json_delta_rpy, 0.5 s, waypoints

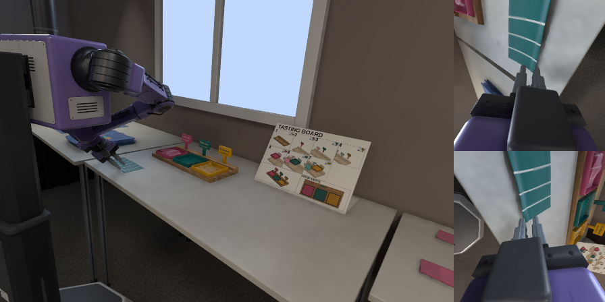R 325 43 43, 60 -16 -78, 76 -20 62, 15. L 371 209 43, 60 -16 -78, -76 20 -62, 16. Base. Camera -434 -860 473, 86 41 -29, 45 -89 8

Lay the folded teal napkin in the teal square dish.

{"right": {"position": {"x": -0.4, "y": 2.7, "z": 5.4}, "rotation": {"roll": -0.2, "pitch": 1.9, "yaw": 1.4}, "grip": 0.21}, "left": {"position": {"x": -1.8, "y": 2.3, "z": 5.3}, "rotation": {"roll": 0.3, "pitch": 1.0, "yaw": 0.0}, "grip": 0.21}}
